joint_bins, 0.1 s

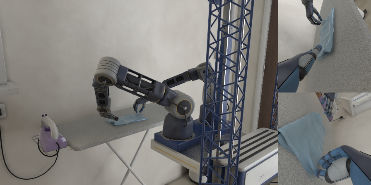R joints 49 78 68 101 -61 19 -45, 763 -68 909, 30 9 -95, 30 94 18, 13, tips 13 27 104, 18 52 106, 3 52 105, -11 52 103. L joints 69 59 53 120 10 0 -107, 667 252 909, 28 10 -96, -62 78 -10, 25, tips 47 -87 62, 22 -120 82, 4 -129 85, -15 -121 82. Torso joints 593. Camera -619 1012 1498, 76 -60 -25, -62 -79 0

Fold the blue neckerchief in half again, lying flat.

120 116 108 133 118 101 153 40 128 128 128 128 128 128 128 128 128 128 128 128 122 131 127 128 128 122 129 78 128 128 128 128 128 128 128 128 128 128 128 128 133
